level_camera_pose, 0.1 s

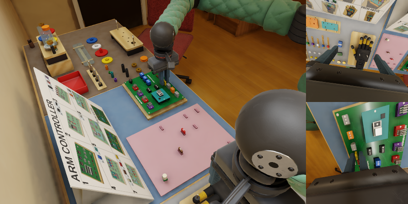R 12 591 709, 0 100 0, -87 0 -50, 13. L 119 396 136, 0 100 0, -46 0 89, 110. Camera 628, -4 71 71, 100 6 0
R503648427500600500413500450013 L530599284500600500454500589110

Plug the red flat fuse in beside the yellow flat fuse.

R503647427500600500413500450013
